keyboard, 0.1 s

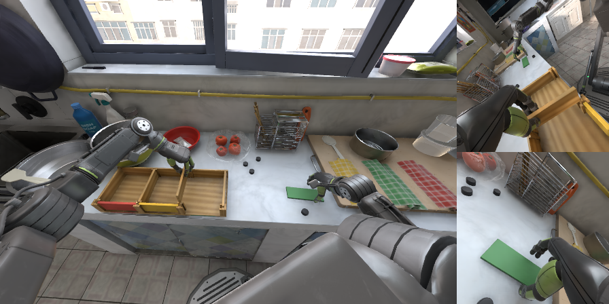R 361 575 337, 0 100 0, 12 0 99, 66, tips 15 6 125, 24 88 126, 6 88 125, -10 40 66, -21 39 59. L -178 489 373, 5 100 -6, -100 5 4, 3, tips 15 -37 124, 24 -55 126, 4 -55 125, -10 -43 56, -22 -42 51. Base. Head -25 45. Camera 613, 0 71 71, 100 0 0

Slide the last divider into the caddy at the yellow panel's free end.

L> x3 index 0 1 -1 middle 0 -4 2
